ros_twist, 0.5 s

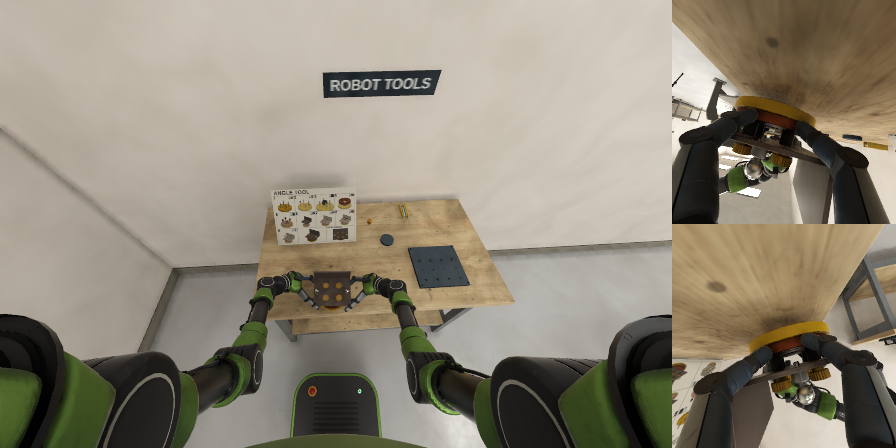R 492 -51 57, -6 81 -58, -100 0 10, 61, tips 0 -22 145, 12 27 148, -12 85 142. L 498 83 58, -7 -81 -58, 99 -1 -10, 65, tips 0 21 148, 12 -37 148, -12 -85 142. Base. Head 0 52. Camera 113 0 1023, 62 0 -79, 0 -100 0

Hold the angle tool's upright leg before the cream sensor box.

right_twist: {linear: {x: 0.000, y: -0.006, z: 0.005}, angular: {x: 0.01, y: -0.09, z: -0.01}}
right_gripper: {position: 0.046}
right_thumb: {thumb_x: 0.000, thumb_y: 0.005, thumb_z: 0.002}
right_index: {index_x: 0.000, index_y: 0.000, index_z: 0.000}
right_middle: {middle_x: 0.000, middle_y: 0.000, middle_z: 0.000}
left_twist: {linear: {x: 0.000, y: 0.001, z: 0.007}, angular: {x: 0.00, y: -0.09, z: 0.00}}
left_gripper: {position: 0.061}
left_thumb: {thumb_x: 0.000, thumb_y: -0.004, thumb_z: -0.018}
left_index: {index_x: 0.000, index_y: 0.004, index_z: 0.001}
left_middle: {middle_x: 0.000, middle_y: 0.000, middle_z: 0.000}
cmd_vel: {linear: {x: 0.000, y: 0.000}, angular: {z: 0.000}}
head: {pan: 0.00, tilt: 0.00}
